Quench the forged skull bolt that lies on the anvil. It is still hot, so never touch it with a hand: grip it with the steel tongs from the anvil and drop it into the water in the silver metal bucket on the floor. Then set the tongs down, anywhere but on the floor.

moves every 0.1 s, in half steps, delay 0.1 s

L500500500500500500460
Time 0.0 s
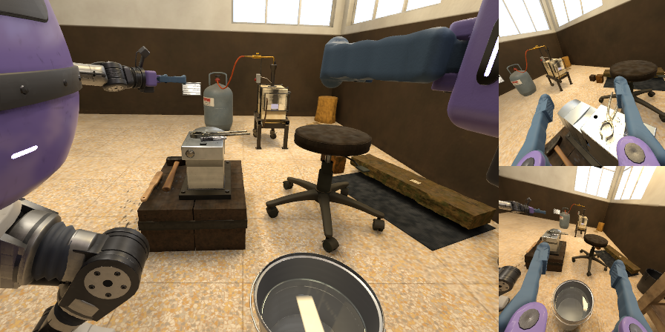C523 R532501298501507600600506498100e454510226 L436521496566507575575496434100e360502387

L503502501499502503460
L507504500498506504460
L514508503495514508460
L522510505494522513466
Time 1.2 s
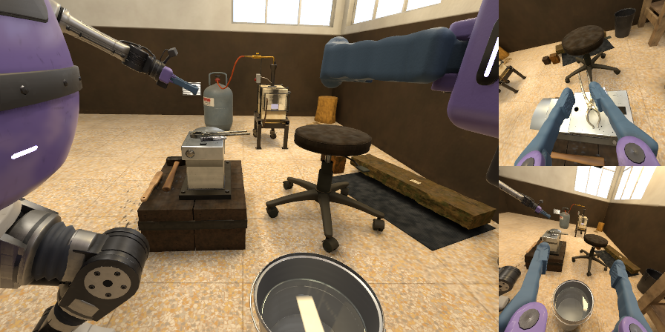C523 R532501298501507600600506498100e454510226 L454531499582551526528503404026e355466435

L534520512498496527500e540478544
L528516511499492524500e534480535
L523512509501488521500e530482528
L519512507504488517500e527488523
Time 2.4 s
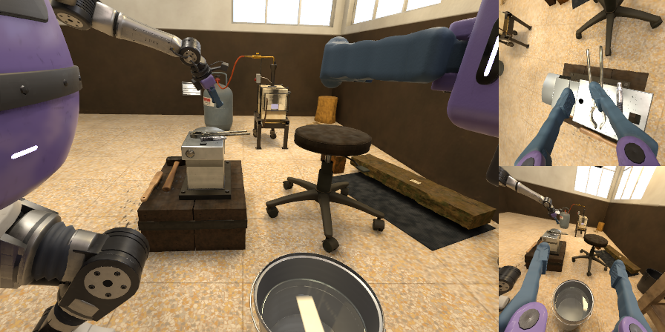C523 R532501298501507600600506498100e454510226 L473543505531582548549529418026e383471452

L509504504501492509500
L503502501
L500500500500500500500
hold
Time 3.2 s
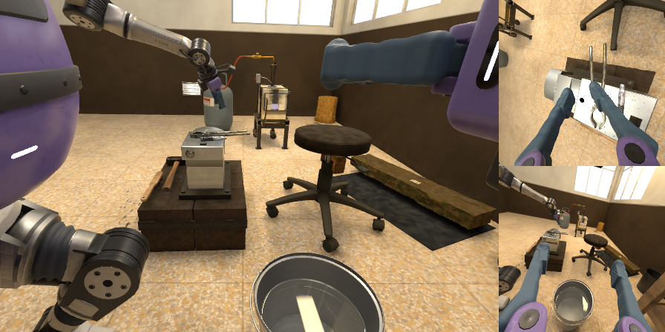C523 R532502297501507600600506498100e454511226 L475546506524583551552533421026e390472454

R500544500e500544500 L500544500e500542500
R500544500e500542500 L502544499e502544499
R500540500e500540500 L500540500e500542500
R500526500e502532499 L500526500e498530501
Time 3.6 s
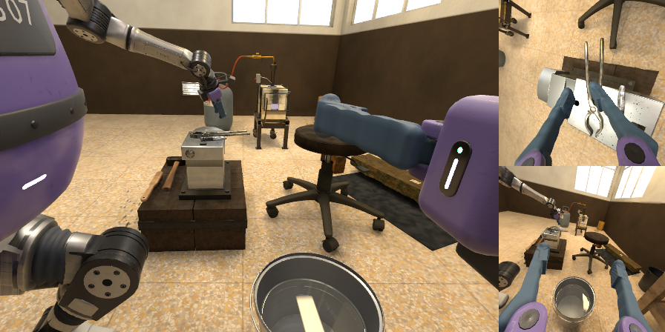C523 R532511297501507600600506498100e454518226 L475554506524583551552533421026e391479454

R500510500 L500510500
hold
hold
hold
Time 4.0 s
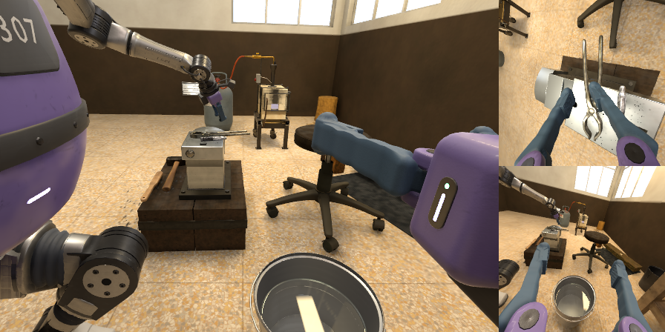C523 R532513297501507600600506498100e454522226 L475556506524583551551533421026e390483454

hold
L502506503495502503503
L504514507490504506503
L506522510481506512503
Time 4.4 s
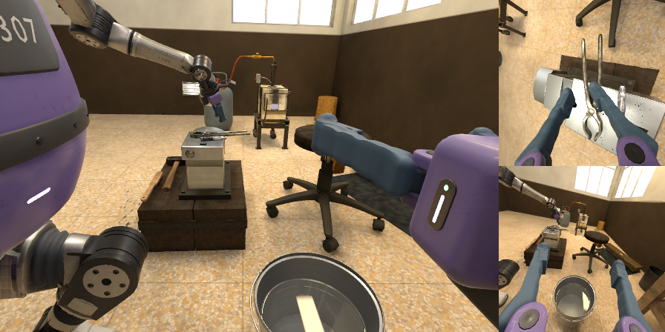C523 R532513297501507600600506498100e454522226 L475557507523585548550532420026e391483455

L507528515475506516503
L507528519470508517495
L507528519470508517500
L506530517472508515500
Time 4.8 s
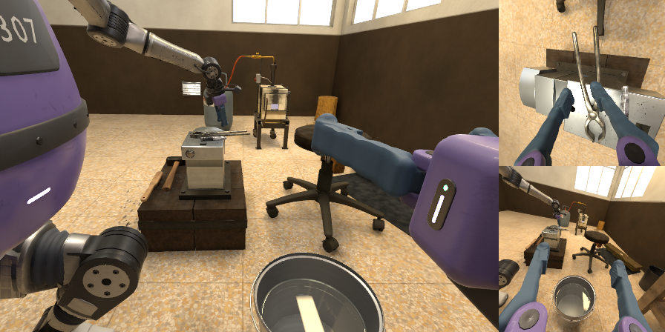C523 R532513298501507600600506498100e454522226 L477563510514594530543521412029e402482457

R500500500 L507532515474508514500
L506528510480506510500
L505526504485504507500
L501524502490502506500
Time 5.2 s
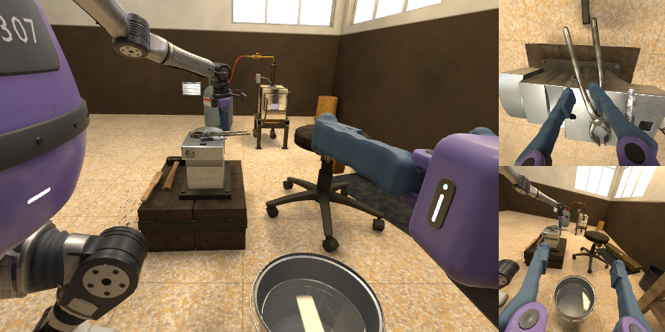C523 R532513298501507600600506498100e454522226 L478571513506599510536507407024e421490453

L501522502493500504518
L499516498495498503500
L495510496497496502500
L491510494497492502500
